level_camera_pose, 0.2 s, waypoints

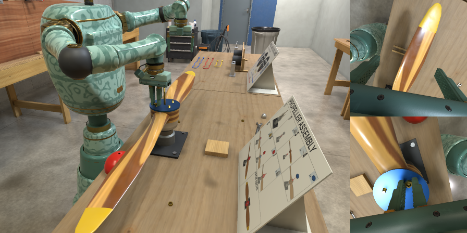R -73 374 883, 0 100 -1, -93 0 37, 14. L 28 264 1340, 0 100 0, 99 0 -12, 110. Base. Camera 1433, 0 44 90, 100 0 0
R482594471500600499407500537014 L507566585500600500599500488110 B500500500

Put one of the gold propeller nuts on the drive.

R482594471500600500400500510027
